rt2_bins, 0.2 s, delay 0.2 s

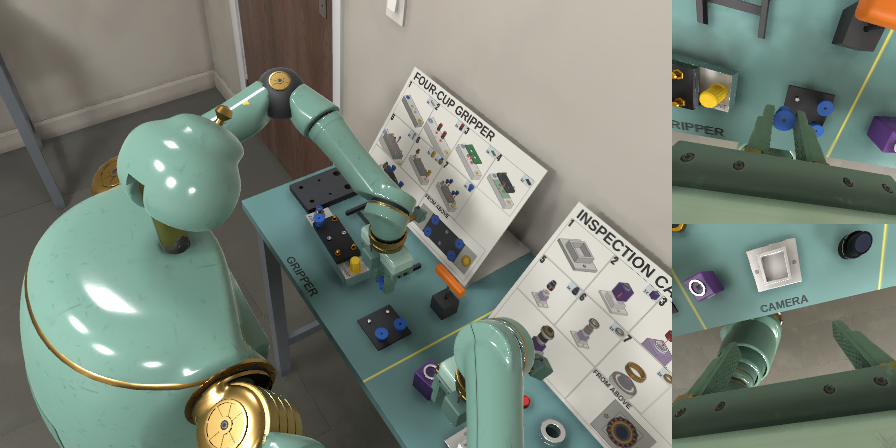R 375 -334 996, -1 0 -100, 0 -100 0, 110. L 470 12 888, 1 0 -100, 0 -100 0, 24. Base. Camera 30 -563 1828, 34 59 -73, 87 -50 0

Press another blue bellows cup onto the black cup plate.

0 128 128 128 128 128 128 0 131 166 131 128 129 126 224 128 128 128
